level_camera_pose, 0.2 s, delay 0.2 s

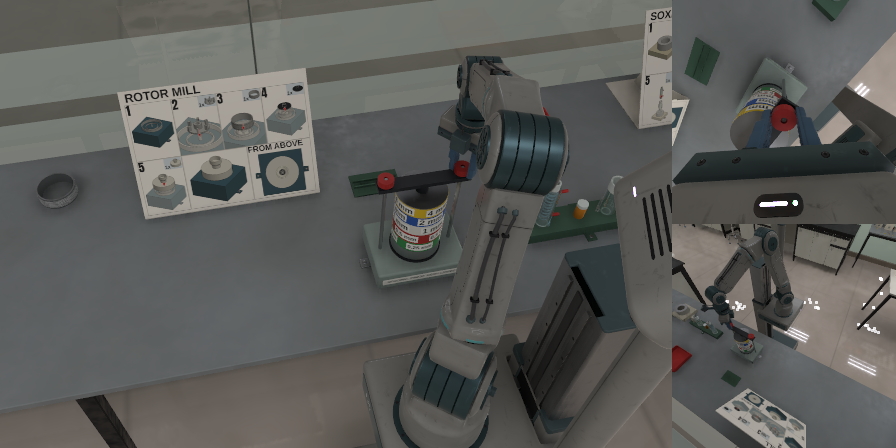R 251 965 915, 0 100 0, 78 0 -63, 31. Base. Camera 1238, 0 78 62, 100 0 0
R563741479500600500578500437031 B500500500

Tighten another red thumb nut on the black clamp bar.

R563741479500600500502500400023
